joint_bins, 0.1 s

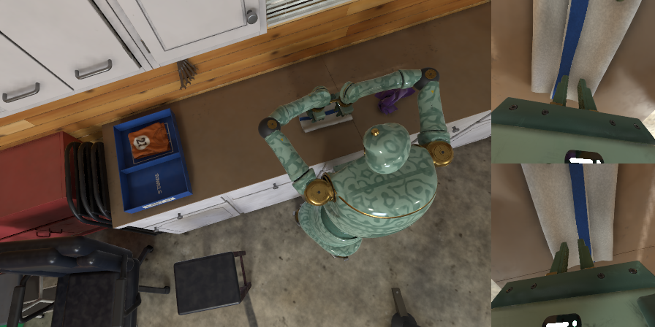R joints 114 23 -101 107 122 -96 20, 476 -56 41, 11 1 -99, 99 3 11, 19. L joints 116 22 -106 101 128 -93 13, 487 70 35, 3 1 -100, -100 1 -3, 19. Torso joints 252. Base. Camera -65 461 1246, 33 1 -94, -28 -95 -11

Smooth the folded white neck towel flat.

128 127 127 126 132 128 129 45 128 128 128 130 128 129 128 45 128 128 128 128
